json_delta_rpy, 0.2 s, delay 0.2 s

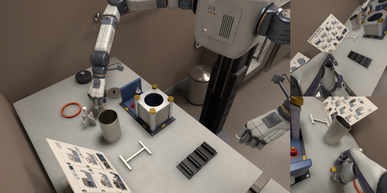R 610 -262 928, 0 0 -100, 80 60 0, 31, tips 15 24 124, 23 70 126, 6 70 125, -10 40 66, -21 39 60. L 433 354 1098, 0 0 -100, -88 48 0, 20, tips 17 -23 106, 17 -72 108, 6 -44 74, -10 -40 66, -22 -39 59. Base. Camera 907 404 1678, -46 -53 -71, -73 68 -3

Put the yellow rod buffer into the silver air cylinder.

{"right": {"position": {"x": -0.6, "y": -0.7, "z": -13.5}}}
